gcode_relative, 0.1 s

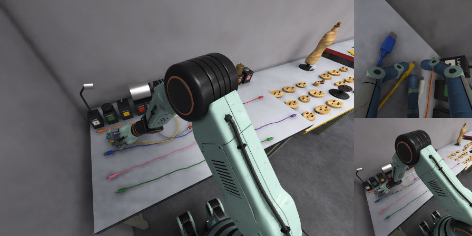R 507 333 24, 34 77 -55, 90 -10 42, 23, tips 0 -17 147, 22 12 147, -14 9 146. Base. Camera 53 181 593, 62 -24 -75, -37 -93 0

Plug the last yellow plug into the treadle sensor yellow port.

G91 G1 X-0.5 Y0.2 Z-1.0 A0.0 B0.0 C0.0 S23.2
